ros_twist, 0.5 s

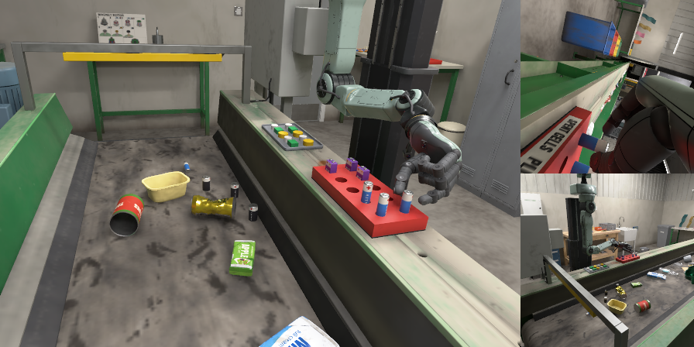R 185 523 268, 83 39 -41, -42 91 1, 17, tips 20 31 149, 20 81 150, 8 52 88, -13 48 79. Base. Camera 681 1051 590, -30 -86 -41, -95 30 5

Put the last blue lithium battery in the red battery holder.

twist: {linear: {x: -0.015, y: -0.005, z: 0.043}, angular: {x: 0.00, y: 0.00, z: 0.00}}
gripper: {position: 0.016}
thumb: {thumb_x: 0.000, thumb_y: 0.000, thumb_z: 0.000}
index: {index_x: 0.000, index_y: 0.000, index_z: 0.000}
middle: {middle_x: -0.002, middle_y: 0.002, middle_z: 0.003}
ring: {ring_x: 0.000, ring_y: 0.000, ring_z: 0.000}
cmd_vel: {linear: {x: 0.000, y: 0.000}, angular: {z: 0.000}}
